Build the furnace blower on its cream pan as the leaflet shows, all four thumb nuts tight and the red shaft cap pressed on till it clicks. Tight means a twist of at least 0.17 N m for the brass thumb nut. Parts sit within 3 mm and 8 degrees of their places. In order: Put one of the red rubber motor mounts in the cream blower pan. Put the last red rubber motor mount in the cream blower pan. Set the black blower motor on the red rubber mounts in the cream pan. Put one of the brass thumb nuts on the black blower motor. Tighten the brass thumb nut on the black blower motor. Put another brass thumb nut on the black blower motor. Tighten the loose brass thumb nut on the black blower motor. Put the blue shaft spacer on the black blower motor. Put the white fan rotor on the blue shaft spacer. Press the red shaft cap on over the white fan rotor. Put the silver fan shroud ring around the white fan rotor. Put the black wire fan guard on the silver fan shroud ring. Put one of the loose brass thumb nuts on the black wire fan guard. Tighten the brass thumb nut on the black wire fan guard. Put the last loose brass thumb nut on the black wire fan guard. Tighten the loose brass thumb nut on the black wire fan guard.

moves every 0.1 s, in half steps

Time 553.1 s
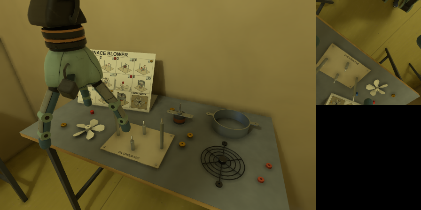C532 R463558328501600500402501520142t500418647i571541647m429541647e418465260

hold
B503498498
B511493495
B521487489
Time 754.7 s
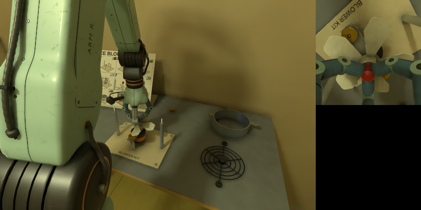C532 R480605393500600500500500600012t500485631i512507631m488507631e474476338

R503506501
R500506500
R500510500
R500512500
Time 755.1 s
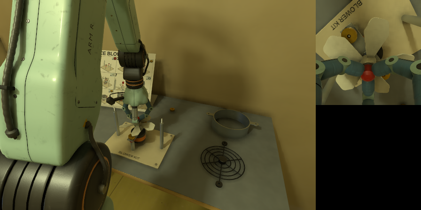C532 R479606392500600501500499600012t500485631i512507631m488507631e474476338

R503512501
R503512501
hold
R503508501
R503504501t500513492i482490486m518490486
R503500501
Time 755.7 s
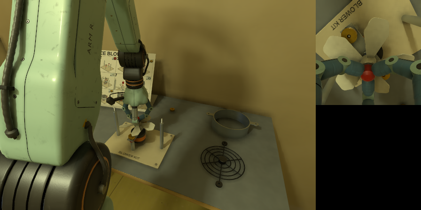C532 R480606392500600500500500600012t500485631i512507631m488507631e474476338

R503498501
R503498501
hold
hold
R500500500
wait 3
Rt500508495i489494492m511494492
Rt500501499i498499499m502499499
Rt500498500i501501500m499501500
Rt500496500i503502500m497502500
Rt500492500i507504500m492504500
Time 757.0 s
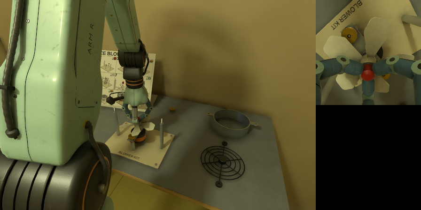C532 R480605392500600500500500600016t500483631i514508632m487508632e474476338

Rt500492500i508505500m491505500
Rt500495501i506504501m494504501
Rm498502501
Rt500500501i500500501
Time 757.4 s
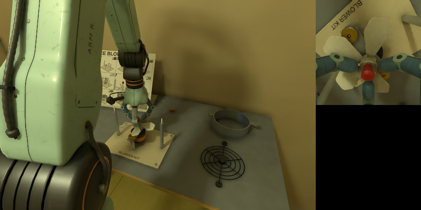C532 R480606393500600500500500600032t500476632i521512633m479512633e474476338

hold
hold
R504476500t500492501i508505502m492504502
R512450503t500489506i514508510m486508510
R531434507500504500500t500486509i513508509
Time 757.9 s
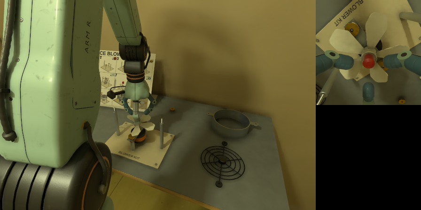C532 R482598393500600500501500600052t500467636i530517639m470517639e473474335

R553432512500506500500
R577450518498508501500t500495504
R596474522498510501500t500496503
R603498524500512500500t500499500m499500500
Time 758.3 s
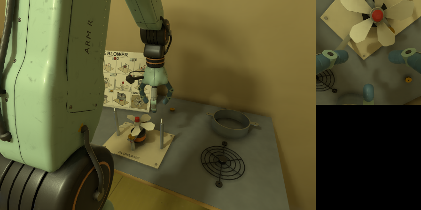C532 R500589397499600500508500600064t500459643i534520642m466520643e477473332

R603510524499512498500
R603518524499512498500
R603524524501512497500
R607526522501512497500
